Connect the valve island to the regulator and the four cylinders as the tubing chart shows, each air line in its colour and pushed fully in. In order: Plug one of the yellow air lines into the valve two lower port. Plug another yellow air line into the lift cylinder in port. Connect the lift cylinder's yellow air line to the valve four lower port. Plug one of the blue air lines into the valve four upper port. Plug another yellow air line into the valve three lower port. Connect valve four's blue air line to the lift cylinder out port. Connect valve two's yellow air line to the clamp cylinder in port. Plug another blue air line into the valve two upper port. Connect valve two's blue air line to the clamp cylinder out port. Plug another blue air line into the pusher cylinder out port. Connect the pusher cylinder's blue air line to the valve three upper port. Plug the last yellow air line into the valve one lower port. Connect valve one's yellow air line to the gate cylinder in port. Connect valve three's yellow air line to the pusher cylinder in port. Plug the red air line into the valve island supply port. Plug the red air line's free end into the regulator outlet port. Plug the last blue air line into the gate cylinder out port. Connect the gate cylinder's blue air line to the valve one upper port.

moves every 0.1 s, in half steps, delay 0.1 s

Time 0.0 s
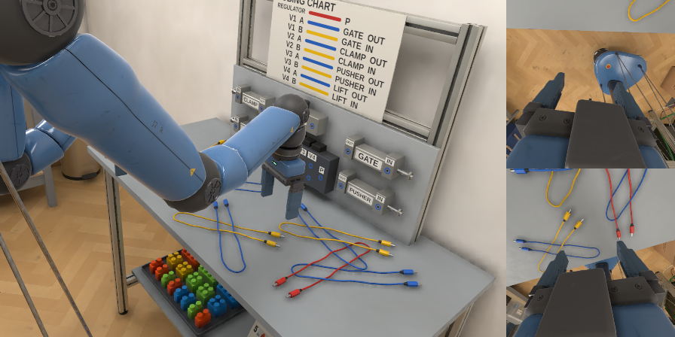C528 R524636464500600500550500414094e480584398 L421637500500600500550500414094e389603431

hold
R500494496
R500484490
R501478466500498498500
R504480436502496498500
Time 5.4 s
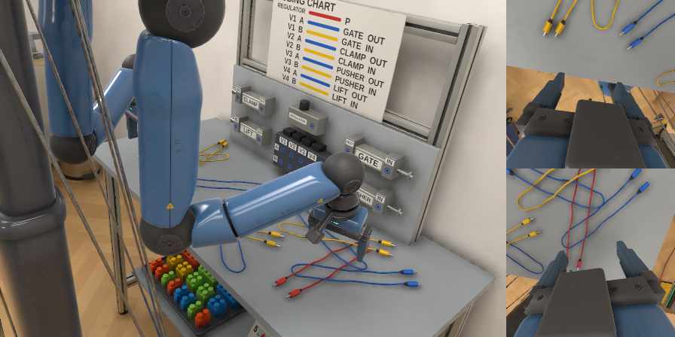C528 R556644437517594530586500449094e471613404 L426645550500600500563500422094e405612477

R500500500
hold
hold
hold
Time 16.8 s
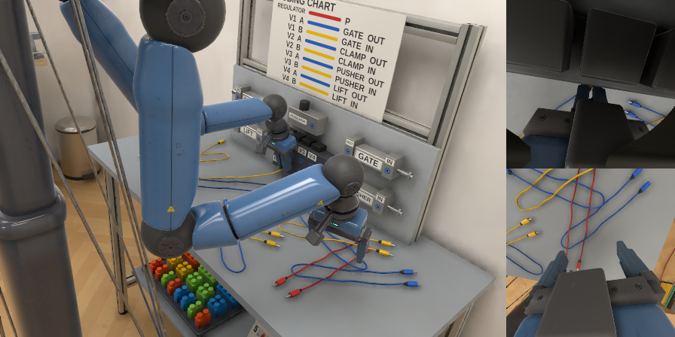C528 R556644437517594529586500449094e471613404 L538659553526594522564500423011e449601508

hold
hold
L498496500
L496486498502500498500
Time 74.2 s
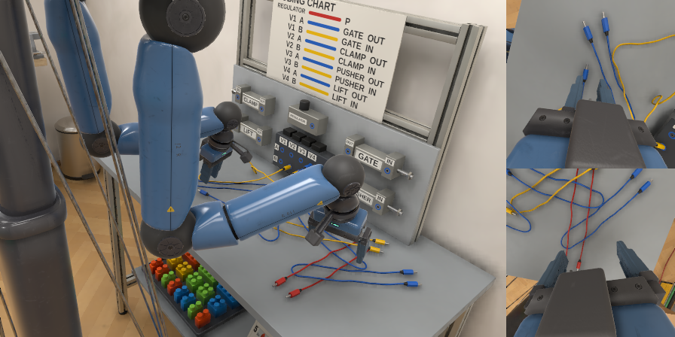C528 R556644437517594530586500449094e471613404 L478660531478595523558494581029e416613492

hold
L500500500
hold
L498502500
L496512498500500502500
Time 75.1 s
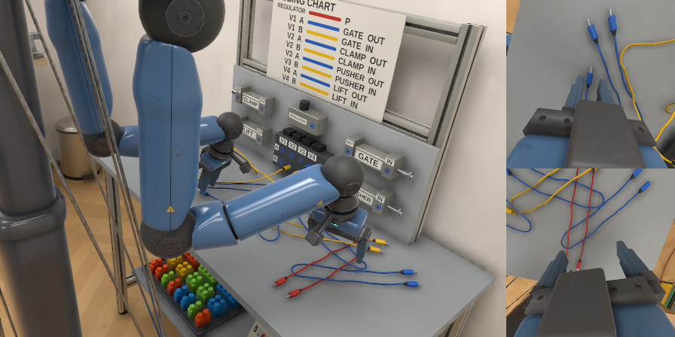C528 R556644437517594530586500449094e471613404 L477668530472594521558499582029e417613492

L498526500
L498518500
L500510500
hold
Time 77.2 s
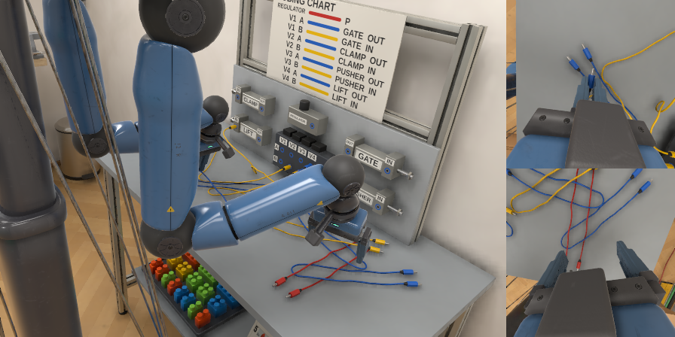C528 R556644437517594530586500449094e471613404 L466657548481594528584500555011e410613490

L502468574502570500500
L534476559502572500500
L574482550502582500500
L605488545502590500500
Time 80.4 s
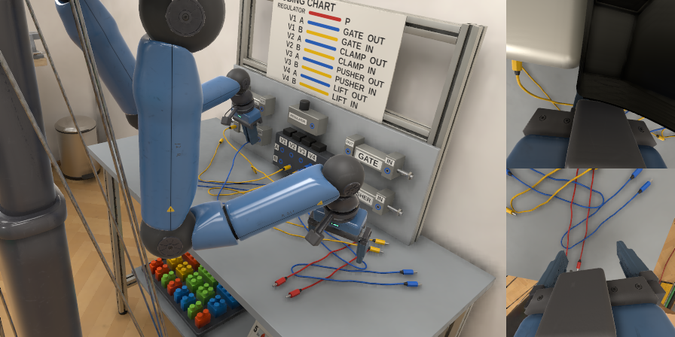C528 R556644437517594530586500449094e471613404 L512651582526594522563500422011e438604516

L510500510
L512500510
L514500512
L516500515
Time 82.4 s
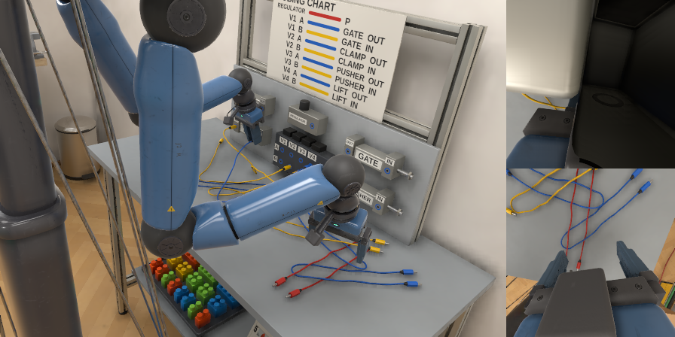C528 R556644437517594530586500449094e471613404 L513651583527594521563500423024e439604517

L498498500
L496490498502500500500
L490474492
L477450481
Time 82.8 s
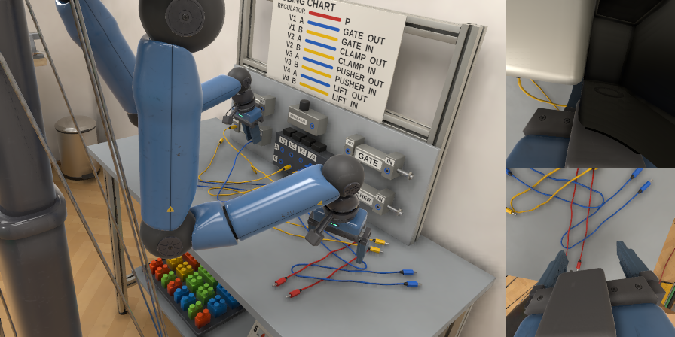C528 R556644437517594529586500449094e471613404 L512650583527594522563500423024e438604516

L461430469500500500510
L447416460
L433414454
L423426453
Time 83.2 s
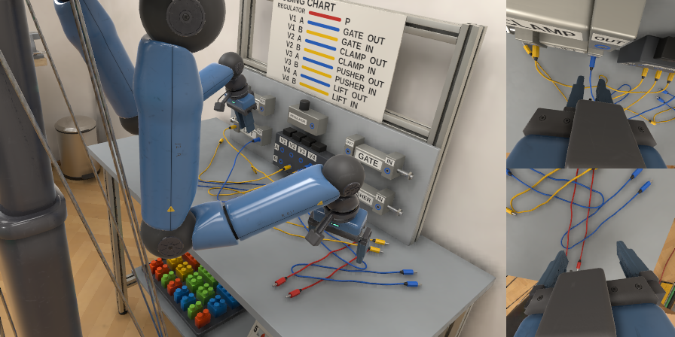C528 R556644437517594530586500449094e471613404 L502633576527593523563500423034e431608511

L413442455
L401460461
L397478469
L403498483
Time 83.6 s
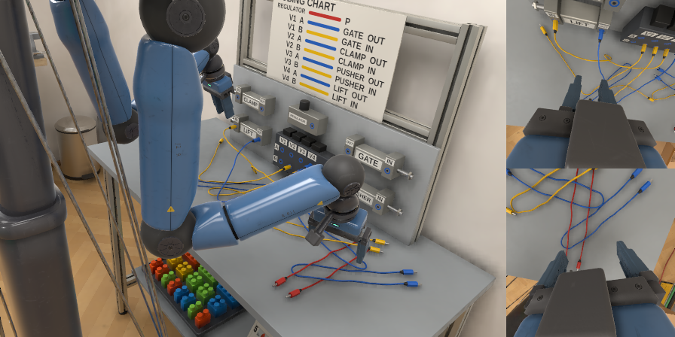C528 R556644437517594530586500449094e471613404 L485622567527593523563500423034e423611505

L414516501
L429530522498498502500
L447542542498494502500
L468550563500492502500
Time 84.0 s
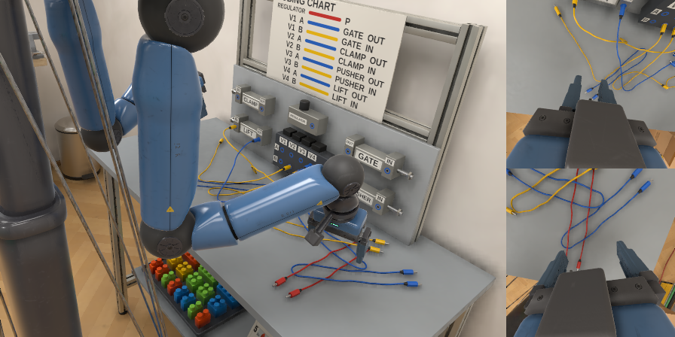C528 R556644437517594530586500449094e471613404 L465625568527594522564500423034e414613498

L487556580500490500500
L507558594500488500500
L523556601500486502500
L537554603502484500500
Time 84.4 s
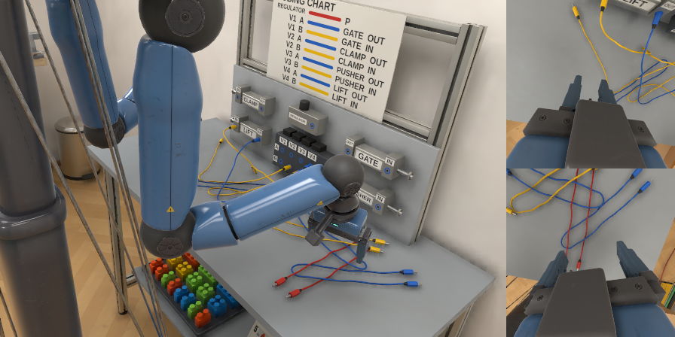C528 R556644437517594530586500449094e471613404 L463638587525594523570499429034e418611508

L545550602502486500500
L551546598502486500500
L553542590502488500500
L549538578502490500500
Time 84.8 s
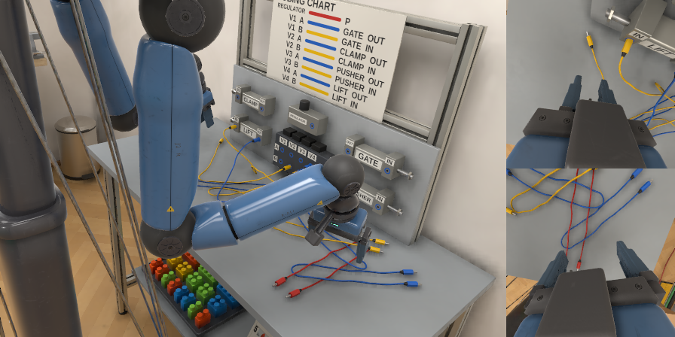C528 R556644437517594530586500449094e471613404 L473650609522594526577500437034e426604525

L544534563502492500500
L534530547
L525526531500498500500
L514522514
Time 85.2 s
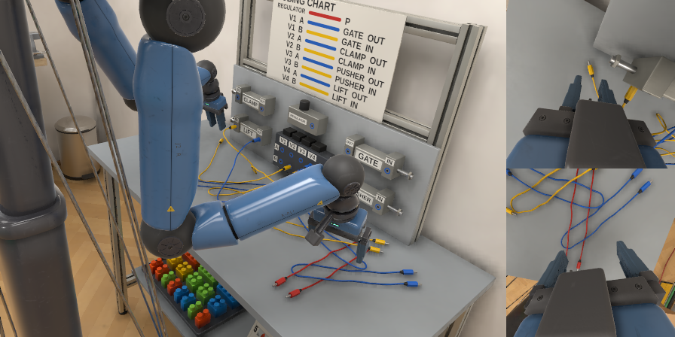C528 R556644437517594529586500449094e471613404 L481658622520594527580500440034e433596536

L506516504
hold
L500500500
hold
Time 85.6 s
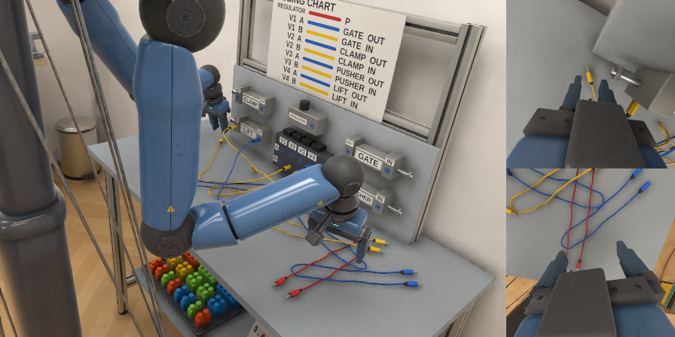C528 R556644437517594530586500449094e471613404 L483660623520594527580500440034e434595537

hold
L500510500
L502522500
L502534500502500498500
L500542502
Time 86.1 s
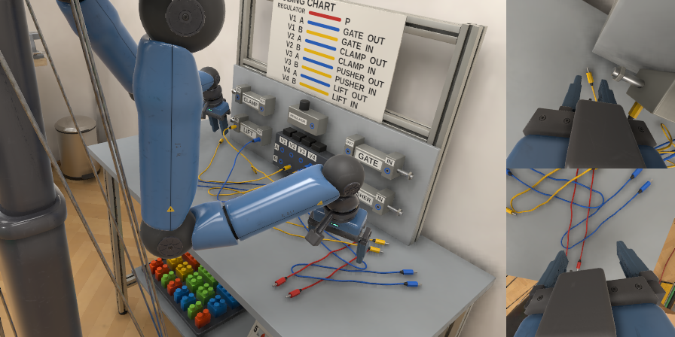C528 R556644437517594530586500449094e471613404 L483664623520594527580500440034e434595537

L500540500
L500530500
L500520500
L500512500
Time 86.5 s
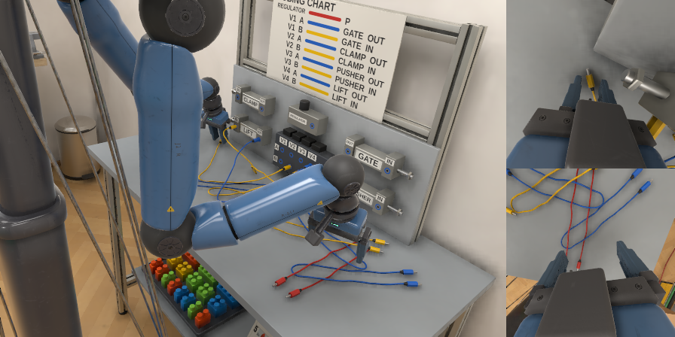C528 R556644437517594530586500449094e471613404 L483672623521594528580500441034e435593539

hold
hold
hold
L500502498500500500466
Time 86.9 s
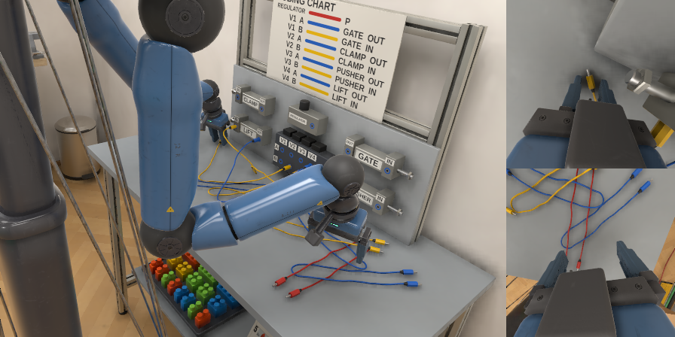C528 R556644437517594530586500449094e471613404 L483673623521594528580500441034e435593540

hold
hold
hold
hold
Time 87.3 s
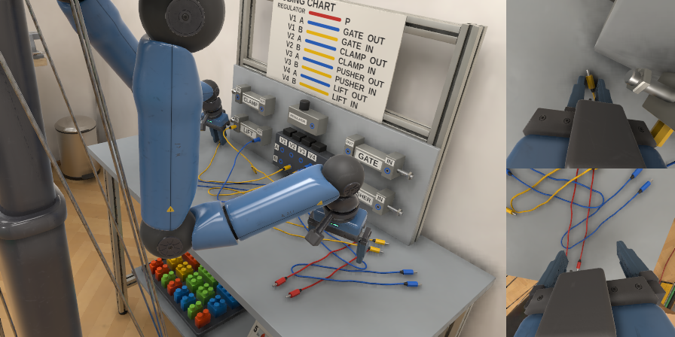C528 R556644437517594530586500449094e471613404 L483673623521594528580500441012e435593539

hold
hold
hold
L500490502
L498476500
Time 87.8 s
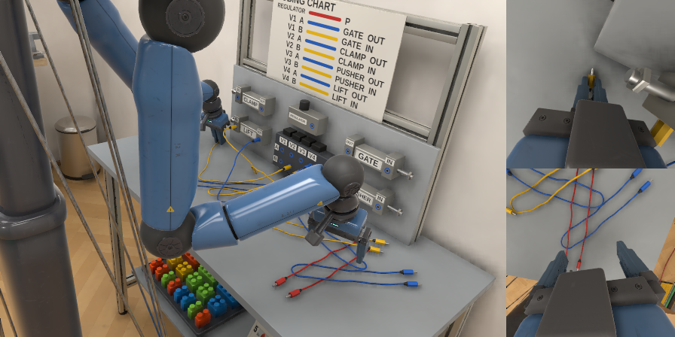C528 R556644437517594530586500449094e471613404 L483672623521594528580500441011e435594539

L494462490500504500500
L487450478500508500500
L481432461500518500500
L478416445498528500500
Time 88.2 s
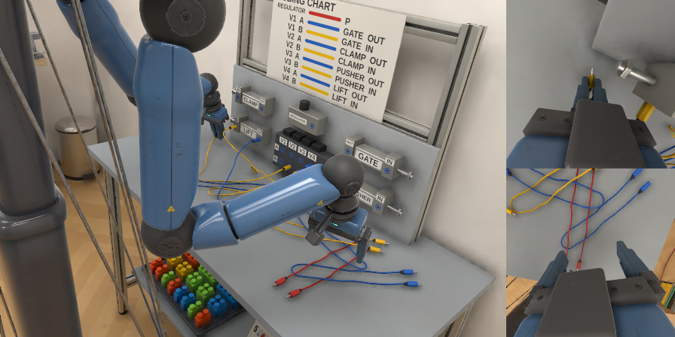C528 R556644437517594529586500449094e471613404 L481663620522594527577500437011e430600532

L484408441498528500500
L496406448500524500500
L507408458500514500500
L517410469
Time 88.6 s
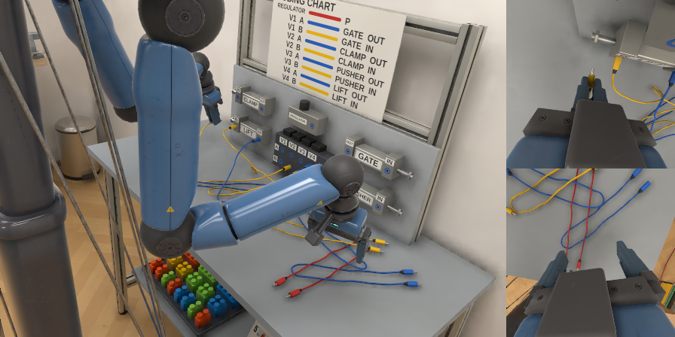C528 R556644437517594530586500449094e471613404 L478643608527594523564500423011e427604524

L529418481498502502500
L534430491
L536448499
L534466505
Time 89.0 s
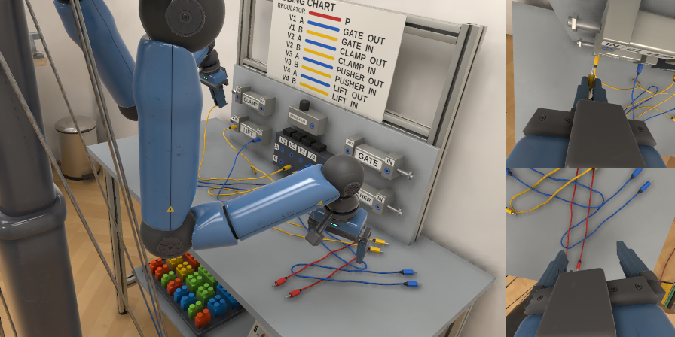C528 R556644437517594530586500449094e471613404 L483627604527594522563500423011e431602527

L524486507
L512502508
L506504506
hold
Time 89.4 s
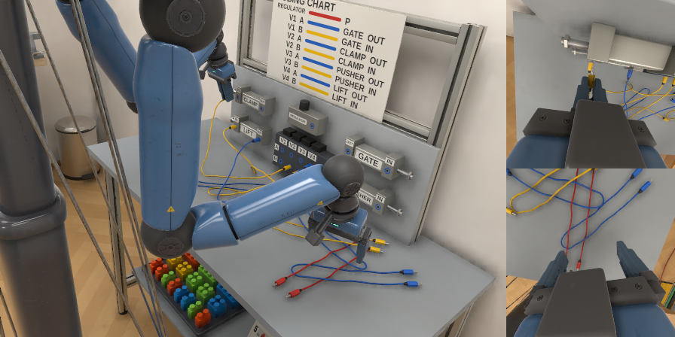C528 R556644437517594529586500449094e471613404 L489624606527594522563500423011e434599530

hold
hold
L500498500
L504498500500500498500
L506498502
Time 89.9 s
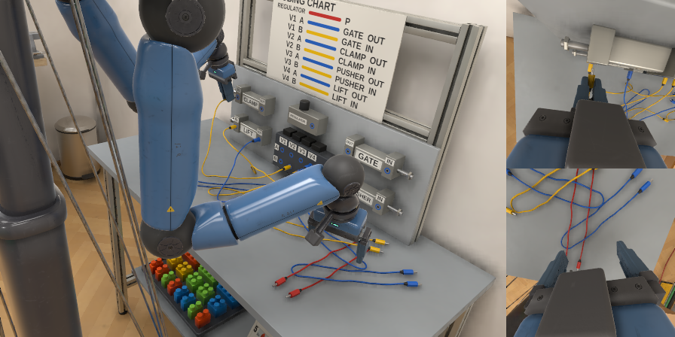C528 R556644437517594530586500449094e471613404 L489624606527594522563500423011e434599530

L508498504
L508498506
L508498506
L508500506
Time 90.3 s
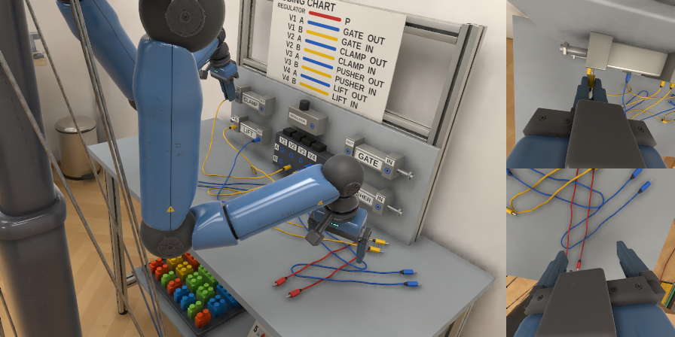C528 R556644437517594530586500449094e471613404 L491623607527594522563499423011e435598532

L510498506
L510498508
L512500510502500498500
L514500510
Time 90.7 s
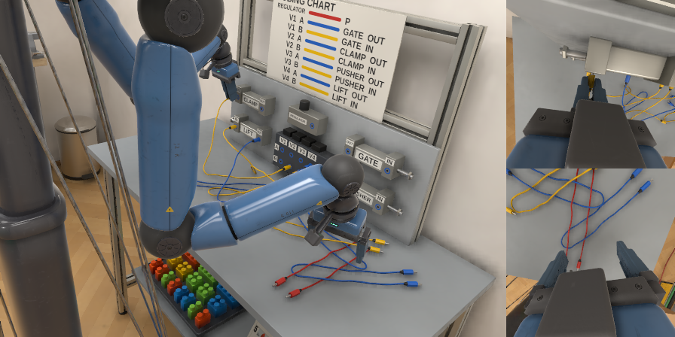C528 R556644437517594530586500449094e471613404 L492623608527594521563499423011e436597533

L514498512
L516500515
L519500517
hold
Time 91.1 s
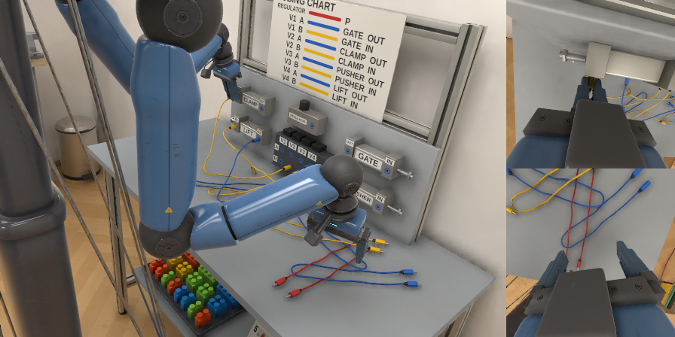C528 R555644437517594530586500449094e471613404 L493623609526594521563499423011e437596534

L510498508
L506498506
L502498502
L500498500
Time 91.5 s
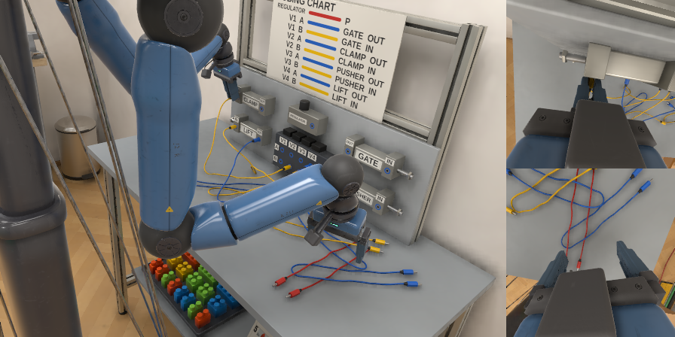C528 R556644437517594530586500449094e471613404 L493623609527594521563499423011e437597533

L498498498
L498498496
L498498496
hold
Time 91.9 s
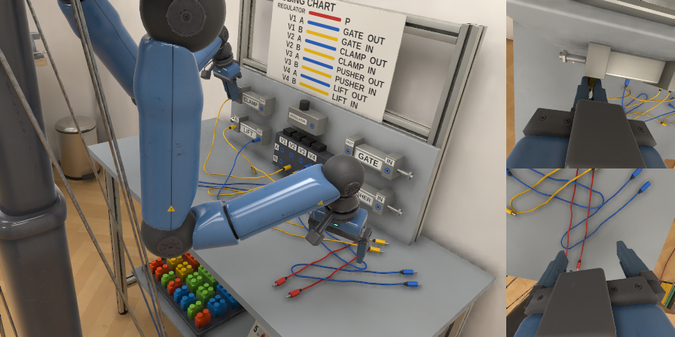C528 R556644437517594529586500449094e471613404 L493624609528593522563500423011e436597533

hold
L498498496500500500514
hold
hold
L496498496
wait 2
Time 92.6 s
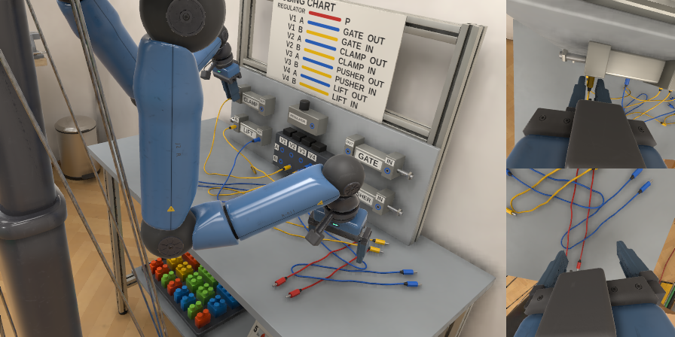C528 R556644437517594530586500449094e471613404 L493623608528593522564500423025e436597532

L498494498
L496486496
L488474490500498500500
L477458477500494500500
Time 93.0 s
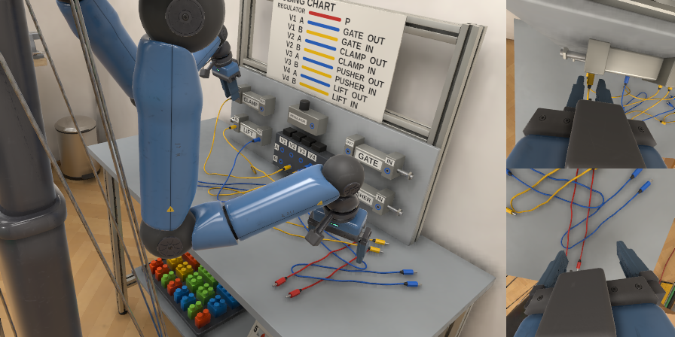C528 R556644437517594529586500449094e471613404 L492621607528593522564500423025e436598532

L465456459500482500504
L460470439500462500500
L456492425498442500500
L453512420498424500500
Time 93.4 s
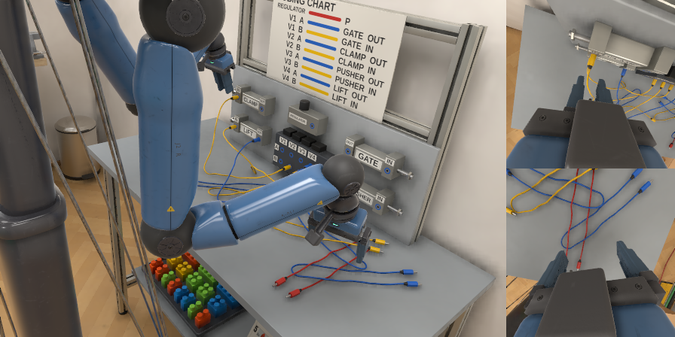C528 R556644437517594529586500449094e471613404 L484614597523593528579500438025e432603523

L453528420500412498500
L455542422502406494500
L456554425502406492500
L458560429502408490500
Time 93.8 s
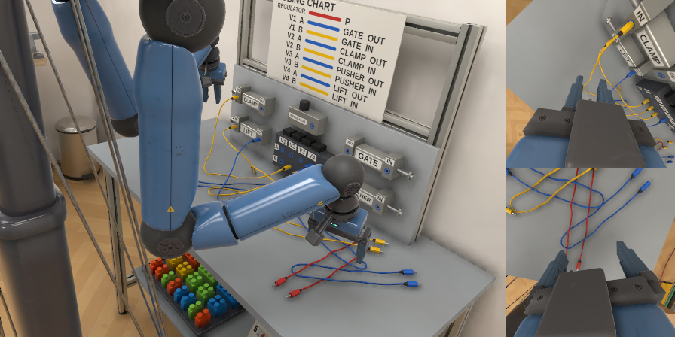C528 R556644437517594529586500449094e471613404 L474621579503593537600496501029e425610506

L462566433500408486500
L466570437499410484500
L468574439497412484500
L472576443494412486500
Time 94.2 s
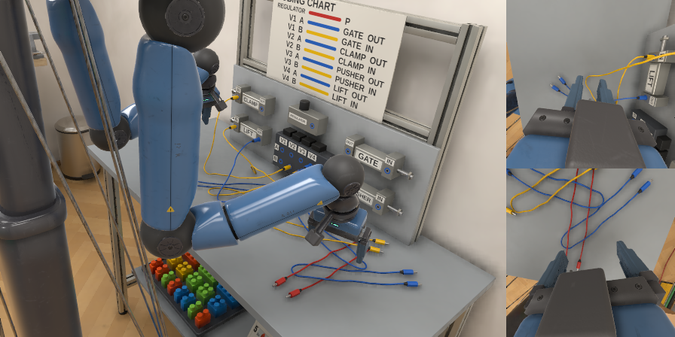C528 R556644437517594530586500449094e471613404 L466636565487593534575487565029e416613496

L476574449492422490500
L479572455490438498500
L483564463490458504500
L487552474490476508500
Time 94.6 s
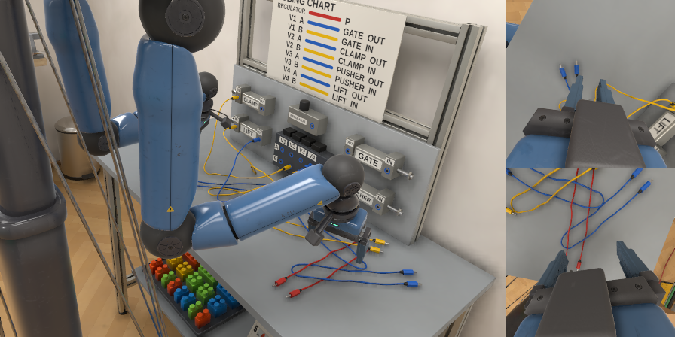C528 R556644437517594530586500449094e471613404 L461651555478595520533488593029e414613493

L493538484490488508500
L496524492492496506500
L498512496
hold
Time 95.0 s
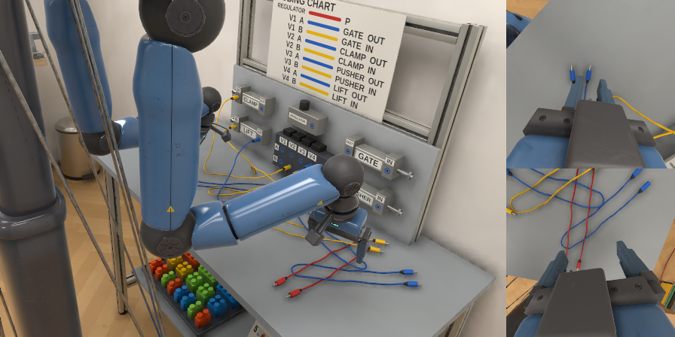C528 R556644437517594529586500449094e471613404 L459660550470595510522496597029e415613494

L500500500
hold
hold
L500510502500500502500
L498522502498500504500
